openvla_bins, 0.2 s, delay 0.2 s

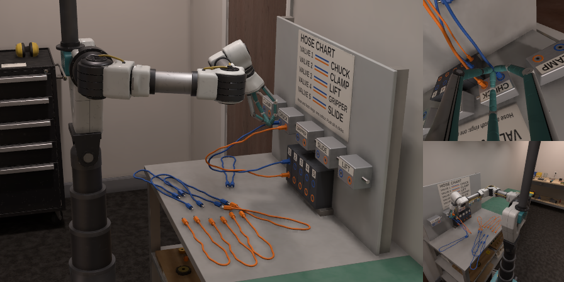R 211 -69 2520, 42 80 43, 60 -60 52, 2, tips 0 -9 199, 10 2 197, -4 0 197. Base. Camera 1025, 1 -94 -34

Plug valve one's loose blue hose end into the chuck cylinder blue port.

127 129 129 128 126 95 43 128 129 128 129 129 128 125 131 128 128 128 128
